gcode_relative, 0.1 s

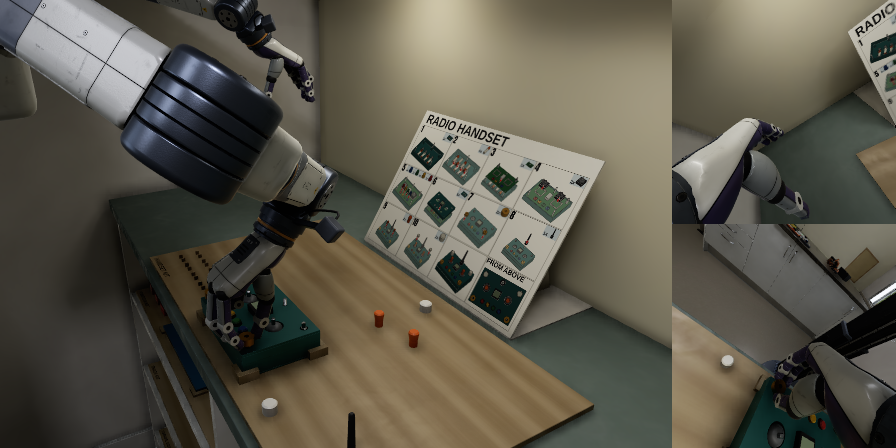R 290 -334 69, 0 0 -100, -100 7 0, 13, tips 13 31 125, 24 60 125, 6 59 125, -10 41 65, -21 39 59. L 664 168 268, 0 0 -100, -100 1 0, 96, tips 15 12 123, 21 -106 124, 4 -106 125, -13 -106 122, -28 -104 102. Base. Camera 21 -934 509, 53 75 -39, 82 -58 0

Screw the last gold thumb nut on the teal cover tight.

T1 G91 G1 X0.9 Y0.1 Z0.0 A-0.1 B0.0 C-5.0 S0.1
